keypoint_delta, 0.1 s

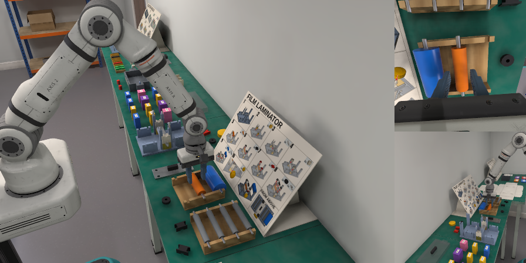R -21 723 824, 0 100 0, -92 0 -38, 38. Base. Camera 789, -1 55 84, 100 3 0

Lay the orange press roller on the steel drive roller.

R500519500500500500500501500
